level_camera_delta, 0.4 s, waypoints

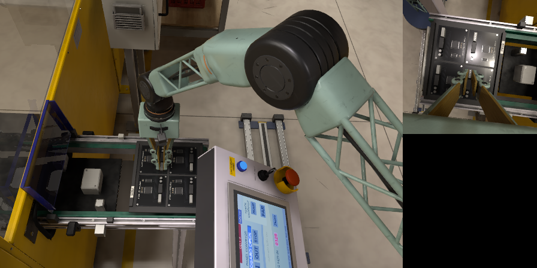R -54 1032 558, 2 98 -17, -100 2 -1, 11. Camera 1171, 7 83 55, 100 -8 0

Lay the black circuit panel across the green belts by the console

R500502499499500499489
